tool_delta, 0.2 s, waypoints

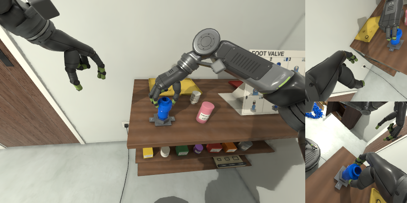R 56 247 306, -1 100 0, -98 -1 -19, 50, tips 15 13 124, 24 78 125, 6 78 125, -10 43 56, -22 42 51. L -191 156 296, 0 100 0, -38 0 -92, 70, tips 15 -5 125, 24 -89 126, 6 -90 125, -10 -40 66, -21 -39 59. Base. Head -8 22. Camera 1189, 2 62 78, 100 -4 0

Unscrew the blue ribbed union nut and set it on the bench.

R500500499500500482485t502521497i499489499m500489498r500500500l501500500 L500500500500500500501t500500500i500500500m500500500r500500500l500501500 B500500500
